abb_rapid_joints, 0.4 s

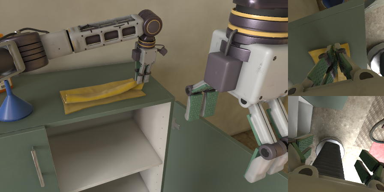R joints 115 19 -90 89 113 -98 72, 507 29 1100, 0 0 -100, 0 -100 0, 112. L joints 77 61 -65 65 69 -100 3, 635 605 917, -1 16 -99, 5 -99 -16, 5. Torso joints 246. Camera 298 -136 1306, 37 78 -50, 91 -41 4
T_ROB_R: MoveAbsJ [114.6,18.8,-89.8,89.3,113.2,-98.1,72.1], vmax, fine, tool0;
T_ROB_R: g_MoveTo 111.9;
T_ROB_L: MoveAbsJ [77.0,60.6,-65.1,65.2,68.8,-100.0,3.4], vmax, fine, tool0;
T_ROB_L: g_MoveTo 5.0;
Set_torso [246.5];

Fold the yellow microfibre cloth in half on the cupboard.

T_ROB_R: g_MoveTo 112.0;
T_ROB_L: MoveAbsJ [76.5,60.1,-70.2,73.5,56.2,-101.3,11.1], vmax, fine, tool0;
T_ROB_L: g_MoveTo 6.8;
